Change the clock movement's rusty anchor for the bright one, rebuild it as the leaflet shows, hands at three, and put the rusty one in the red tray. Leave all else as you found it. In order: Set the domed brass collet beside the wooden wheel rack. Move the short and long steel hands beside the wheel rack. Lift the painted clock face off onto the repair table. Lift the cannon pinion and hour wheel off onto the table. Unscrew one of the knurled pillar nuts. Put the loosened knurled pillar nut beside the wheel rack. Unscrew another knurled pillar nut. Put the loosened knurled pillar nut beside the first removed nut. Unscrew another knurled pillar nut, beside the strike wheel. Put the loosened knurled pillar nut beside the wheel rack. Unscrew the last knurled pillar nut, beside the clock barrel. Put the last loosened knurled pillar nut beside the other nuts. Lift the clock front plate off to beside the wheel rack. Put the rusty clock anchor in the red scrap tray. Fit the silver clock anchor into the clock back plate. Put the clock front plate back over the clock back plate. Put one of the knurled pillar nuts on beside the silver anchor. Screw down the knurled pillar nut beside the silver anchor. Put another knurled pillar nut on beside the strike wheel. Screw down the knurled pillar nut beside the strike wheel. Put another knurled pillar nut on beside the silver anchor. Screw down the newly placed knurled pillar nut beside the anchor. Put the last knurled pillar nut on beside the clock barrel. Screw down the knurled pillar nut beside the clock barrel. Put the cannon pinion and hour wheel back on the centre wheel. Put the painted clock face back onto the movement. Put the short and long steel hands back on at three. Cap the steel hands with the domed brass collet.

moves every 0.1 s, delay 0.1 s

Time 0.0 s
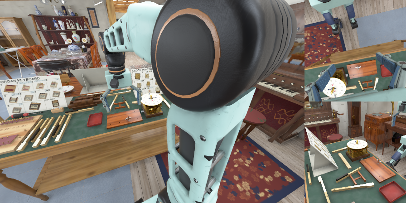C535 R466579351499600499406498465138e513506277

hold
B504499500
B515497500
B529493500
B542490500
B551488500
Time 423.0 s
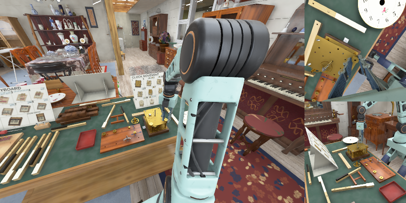C535 R522620371502600498587498452025e524509294

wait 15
R500500500500500500514
hold
hold
hold
hold
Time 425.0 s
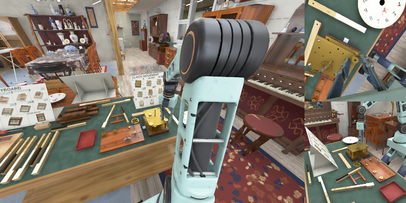C535 R522620371502600498587498452039e524509294

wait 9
R500500500500504500500
R500500500500515500500
R500500500500526500500
R500500500500530500500
R500500500500530500500
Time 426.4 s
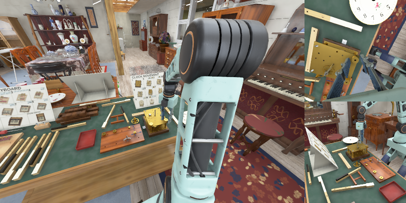C535 R522620371501600498575498434039e523509294

R500500500500530500500
R500500500499530499500
R500500500499530499500
R500500500500530500500
R500500500500531500500
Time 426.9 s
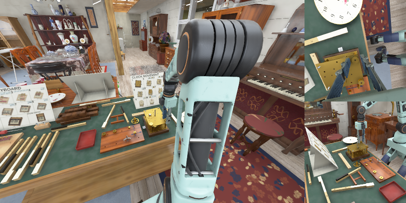C535 R522620372500600497532497405039e522509295

R500500500500530500500
R500500500500530500500
R501500500500530500500
R500500500500529500500
R500500500500530499500
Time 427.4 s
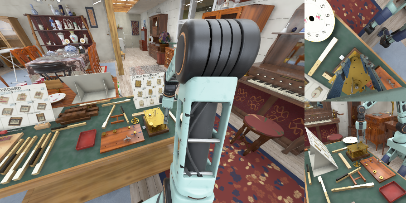C535 R523620372498600497469497405039e521509294

R500500500500530499500
R500500500499530500500
R500500500499530500500
R500500501500531500500
R500500500500530500500
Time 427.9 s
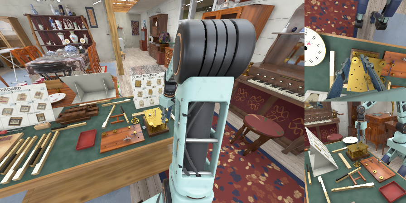C535 R523620371498600497426497433039e520509294

R500500500500530500500
R500500500500530500500
R500500500500530500500
R500500500500530500500
R499500500500530500500
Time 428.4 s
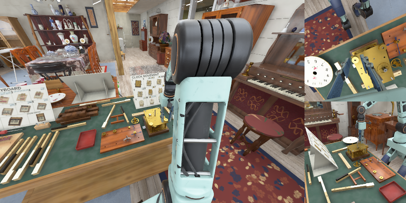C535 R524620371497600499400497491039e519509294

R500500500500530499500
R500500500500530499500
R500500500500526500500
R499500500500515500500
R500500500
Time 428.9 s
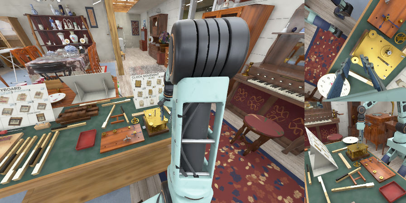C535 R524620371498600501409498541039e518509294

hold
hold
hold
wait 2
R500500500500500501461
hold
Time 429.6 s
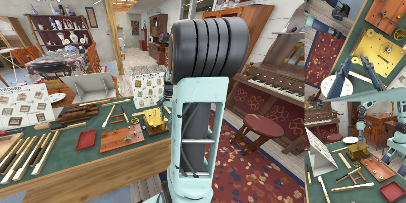C535 R523620371498600501413498549039e518509294

hold
hold
hold
hold
hold
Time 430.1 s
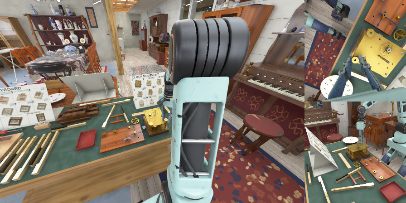C535 R524620371497600501413497549025e518509294

R500500500
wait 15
R500500500500495500500
R500500500500480500500
R500500500500466500500
R500500500500462500500
R500500500500461500500
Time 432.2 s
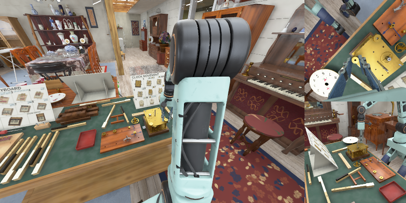C535 R524620371497600500403497523025e518509294

R500500500500461500500
R500500500500461500500
R500500500500461500500
R500500500500461501500
R500500500500461501500
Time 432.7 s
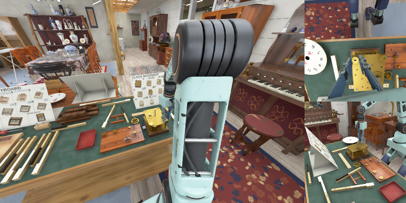C535 R523620371498600498417497444025e520509294

R499500500501461501500
R499500500501461500500
R500500500500461500500
R500500500500461500500
R500500500500462500500
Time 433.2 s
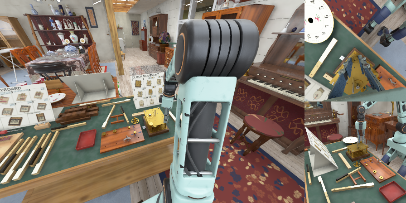C535 R523620372499600497477497403025e521509294

R500500500500461501500
R500500500500461501500
R500500500501461500500
R500500500501460500500
R500500500500460500500
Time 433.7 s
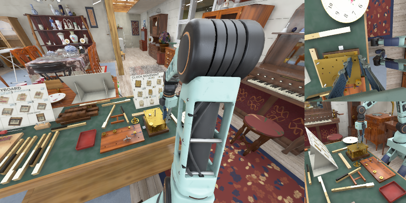C535 R522620372501600497550497413025e523509294

R500500500500461500500
R500500500500467501500
R500500500500481501500
R500500500500494500500
hold
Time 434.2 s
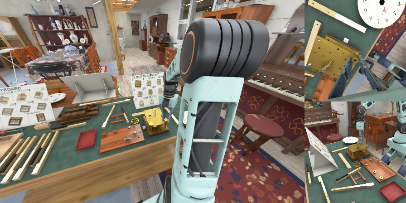C535 R522620371501600498588498452025e524509294

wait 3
R500499500
hold
R500498500
hold
hold
